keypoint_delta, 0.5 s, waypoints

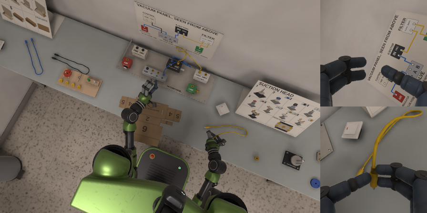R 347 1354 129, 37 74 56, 63 25 -74, 6, tips 0 -12 127, 12 11 130, -12 11 130. L -25 1114 404, 47 -51 72, 44 84 31, 23, tips 0 20 130, 12 -20 131, -12 -19 131. Base. Camera 1438, 0 97 23, 100 0 0

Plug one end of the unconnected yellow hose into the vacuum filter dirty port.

R450493479487412563490408585t500508496i500494497m500492496 L500500500502504501498496498t500501500i500500500m500500500 B500500500
